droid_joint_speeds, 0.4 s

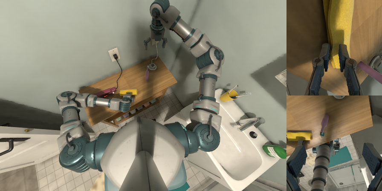R joints 98 27 -73 78 -88 111 -128, 553 -152 1155, 0 0 -100, 0 -100 0, 96. L joints 68 32 -107 131 -162 88 9, 385 58 854, 61 -10 -79, 78 -12 61, 17. Torso joints 388. Base. Head -8 69. Camera 58 -8 1665, 35 -5 -93, -14 -99 0

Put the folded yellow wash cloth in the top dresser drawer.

[0.00, 0.00, 0.00, 0.00, 0.00, 0.00, 0.00, 0.00, 0.11, 0.06, 0.06, 0.22, 0.27, 0.06, -0.12, 0.79, 0.000, 0.000, 0.000, 0.000, 0.00, 0.00]
